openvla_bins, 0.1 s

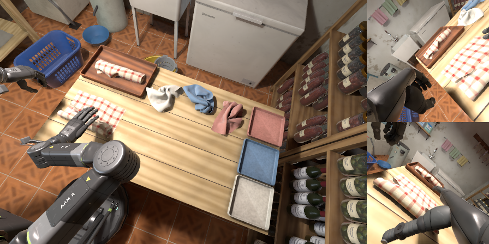R -448 32 793, 0 14 99, 30 -95 13, 96, tips 77 -25 100, 26 137 104, 5 148 106, -18 142 100, -36 116 93. L -647 -156 787, -10 38 92, -57 74 -36, 26, tips 15 -26 124, 21 -67 125, 4 -68 125, -13 -68 121, -28 -69 109. Base. Camera 858, 9 -38 -92

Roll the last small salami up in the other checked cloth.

119 131 133 136 131 132 255 130 129 126 128 129 126 128 128 127 128 128 128 128 130 126 128 128 128 128 128 128 71 128 128 128 128 128 128 128 128 128 128 128 128 128 128 128 128 128 128
